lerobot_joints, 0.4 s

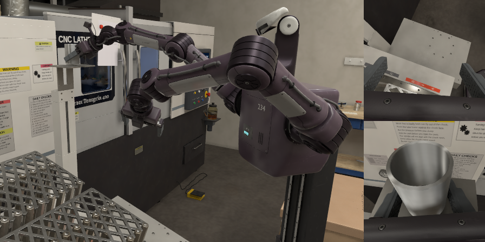R joints 134 24 124 38 35 23 30, 680 -703 1551, 73 -46 -51, -53 -85 0, 62. L joints 126 10 -120 90 -7 42 -97, 459 -188 1360, -19 -70 -69, -85 47 -25, 110. Torso joints 945. Camera 676 844 1656, -32 -92 -25, -95 32 4
{"right_j1.pos": 134.1, "right_j2.pos": 23.5, "right_j3.pos": 123.6, "right_j4.pos": 38.1, "right_j5.pos": 35.4, "right_j6.pos": 23.4, "right_j7.pos": 29.5, "right_grip.pos": 56, "left_j1.pos": 126.0, "left_j2.pos": 10.2, "left_j3.pos": -120.2, "left_j4.pos": 89.5, "left_j5.pos": -6.6, "left_j6.pos": 42.4, "left_j7.pos": -97.4, "left_grip.pos": 100, "t1.pos": 945.4}

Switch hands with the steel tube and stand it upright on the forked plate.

{"right_j1.pos": 134.6, "right_j2.pos": 22.9, "right_j3.pos": 123.2, "right_j4.pos": 39.1, "right_j5.pos": 35.5, "right_j6.pos": 23.0, "right_j7.pos": 29.4, "right_grip.pos": 47, "left_j1.pos": 126.0, "left_j2.pos": 10.3, "left_j3.pos": -120.2, "left_j4.pos": 89.6, "left_j5.pos": -6.6, "left_j6.pos": 42.3, "left_j7.pos": -97.4, "left_grip.pos": 100, "t1.pos": 945.6}
